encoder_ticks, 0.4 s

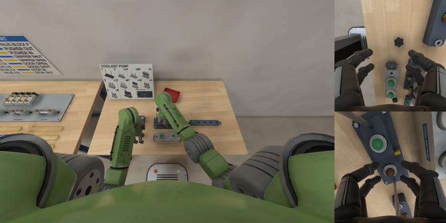R joints -30 -7 61 38 37 -113 -94, 467 21 82, 0 0 -100, -94 34 0, 43, tips 18 -30 146, 18 30 146, -18 30 147, -18 -30 146. L joints -6 -55 73 87 132 132 -43, 331 174 140, 0 0 -100, 100 0 0, 74, tips 19 45 147, 18 -45 147, -18 -45 146, -18 45 147. Torso joints 829. Base. Head 0 60. Camera 99 1 839, 50 0 -87, 0 -100 0
1712,1971,2741,2479,2466,767,979,43,18,-30,146,18,30,146,-18,30,147,-18,-30,146,1985,1419,2874,3042,3547,3549,1564,74,19,45,147,18,-45,147,-18,-45,146,-18,45,147,829,0,0,2048,2047,2730

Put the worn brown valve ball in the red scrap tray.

1713,1990,2699,2472,2443,811,956,42,18,-29,147,18,29,147,-18,28,147,-18,-28,147,1985,1417,2876,3043,3547,3550,1563,75,19,45,146,18,-45,147,-18,-45,147,-18,45,147,829,0,0,2048,2048,2729
